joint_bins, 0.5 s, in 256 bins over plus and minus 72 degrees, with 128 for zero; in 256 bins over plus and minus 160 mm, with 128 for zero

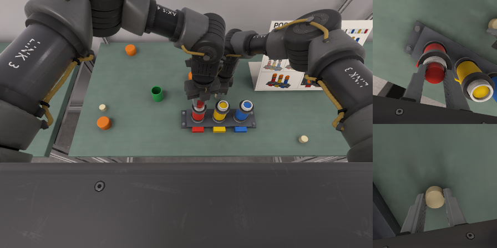R joints 79 8 -124 60 -54 7 -117, 586 -156 21, 0 0 -100, 100 -8 0, 28. L joints 94 -11 -116 86 -64 5 23, 458 -52 151, 0 0 -100, 26 -97 0, 29. Torso joints 920. Base. Camera 110 0 712, 41 0 -91, 0 -100 0

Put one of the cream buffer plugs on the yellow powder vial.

128 128 128 128 128 128 128 0 127 128 128 127 128 128 127 99 128 128 128 128
